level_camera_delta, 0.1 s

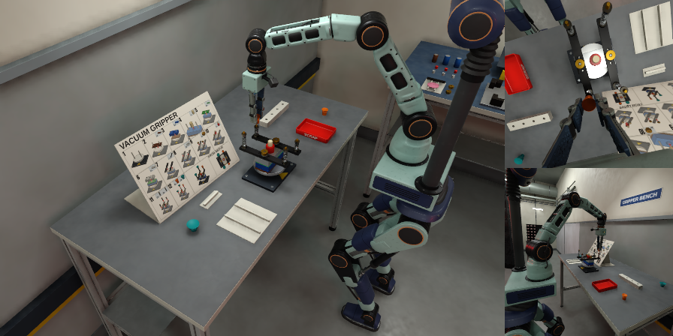R 15 796 1215, 0 100 0, -54 0 -84, 27. Base. Camera 1857, 0 65 76, 100 0 0

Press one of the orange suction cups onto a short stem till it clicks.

R500500500500500501473 B500500500
